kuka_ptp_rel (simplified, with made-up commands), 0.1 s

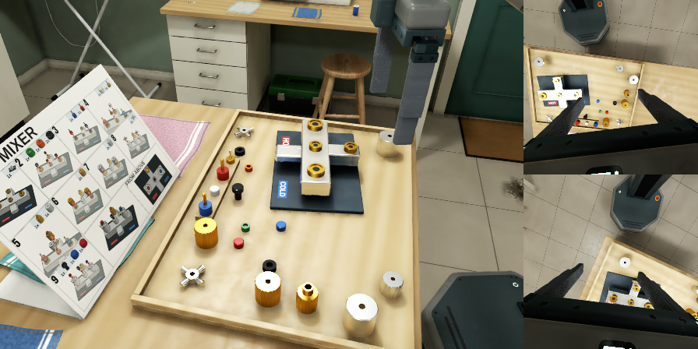R joints 84 43 -58 124 -77 115 -97, 475 -213 265, 0 0 -100, 0 100 0, 128. L joints 107 35 -81 86 103 -108 55, 637 217 355, 0 0 -100, 0 100 0, 128. Torso joints 755. Base. Camera 838 777 687, -2 -78 -63, -100 3 0

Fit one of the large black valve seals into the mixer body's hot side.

R: PTP_REL {A1 0.02, A2 -0.08, A3 -0.03, A4 -0.05, A5 -0.02, A6 0.02, A7 0.03}
L: PTP_REL {A1 -0.02, A2 0.04, A3 0.00, A4 -0.03, A5 -0.01, A6 0.01, A7 -0.07}
SET_base({forward 7.9, left -1.1, turn_left -2.14})
